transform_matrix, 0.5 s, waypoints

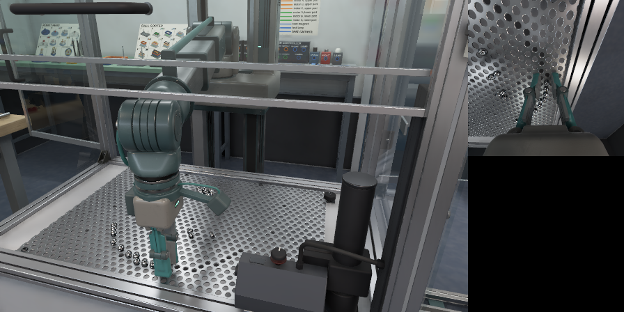R 845 187 19, 0 0 -100, 99 10 0, 19. Camera 1221 408 382, -88 -25 -39, -27 96 0
matrix: -0.102 0.995 0.002 0.845 0.995 0.102 0.004 0.187 0.004 0.002 -1.000 0.019; gripper: 0.019

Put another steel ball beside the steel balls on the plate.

matrix: -0.102 0.995 0.002 0.845 0.995 0.102 0.004 0.187 0.004 0.002 -1.000 0.021; gripper: 0.009
